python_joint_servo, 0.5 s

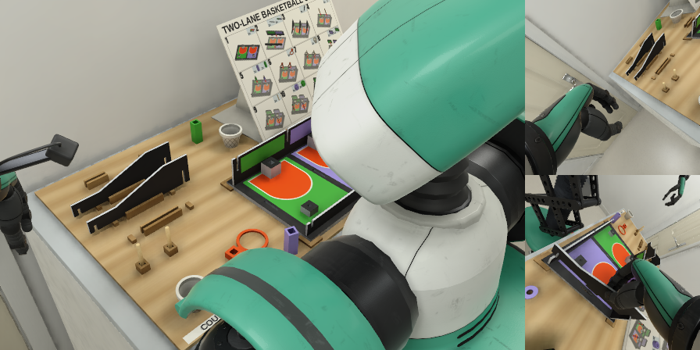R joints 72 75 -62 65 121 -97 -111, 449 -488 101, 14 4 -99, -15 99 2, 1, tips 15 39 125, 20 56 125, 5 53 125, -10 40 66, -22 39 60. L joints 78 84 -50 124 88 -74 21, 444 279 243, 0 0 -100, -94 34 -1, 24, tips 15 -27 124, 24 -67 125, 6 -66 125, -10 -40 66, -22 -40 59. Torso joints 256. Base. Camera -110 368 707, 57 -54 -62, -69 -72 0
right.servo_j([1.249, 1.316, -1.091, 1.127, 2.118, -1.689, -1.946])
right.gripper.move(0.001)
right.move_thumb(0.015, 0.039, 0.125)
right.move_index(0.020, 0.056, 0.125)
right.move_middle(0.005, 0.053, 0.125)
right.move_ring(-0.010, 0.040, 0.066)
right.move_little(-0.022, 0.039, 0.060)
left.servo_j([1.358, 1.469, -0.871, 2.162, 1.531, -1.289, 0.362])
left.gripper.move(0.024)
left.move_thumb(0.015, -0.027, 0.124)
left.move_index(0.024, -0.067, 0.125)
left.move_middle(0.006, -0.066, 0.125)
left.move_ring(-0.010, -0.040, 0.066)
left.move_little(-0.022, -0.040, 0.059)
torso.move(0.256)
base.move(0.000, 0.000, 0.000)

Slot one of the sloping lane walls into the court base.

right.servo_j([1.237, 1.307, -1.095, 1.113, 2.113, -1.684, -1.962])
right.gripper.move(0.000)
right.move_thumb(0.014, 0.047, 0.122)
right.move_index(0.020, 0.053, 0.124)
right.move_middle(0.005, 0.050, 0.123)
right.move_ring(-0.010, 0.040, 0.065)
right.move_little(-0.021, 0.039, 0.060)
left.servo_j([1.359, 1.464, -0.872, 2.160, 1.528, -1.291, 0.363])
left.gripper.move(0.025)
left.move_index(0.024, -0.066, 0.125)
left.move_little(-0.021, -0.040, 0.059)
